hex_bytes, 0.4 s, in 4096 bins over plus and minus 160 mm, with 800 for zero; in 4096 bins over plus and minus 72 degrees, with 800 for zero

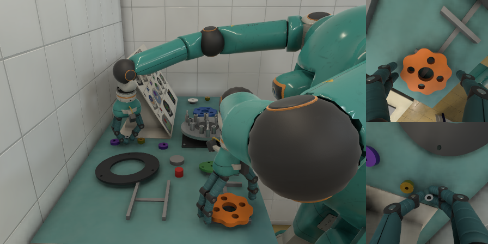R -184 428 870, -6 99 14, -90 0 -43, 6, tips 0 -12 145, 12 11 146, -12 12 146. L 102 425 524, -1 100 0, 86 1 51, 119, tips 0 69 145, 12 -67 147, -12 -67 147. Base. Camera 452, 0 39 92, 100 0 0

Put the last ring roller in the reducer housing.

79E7DB528800800800FFF8008008008008008008008008008008008008008008000FD800800800800800800800800800800800800
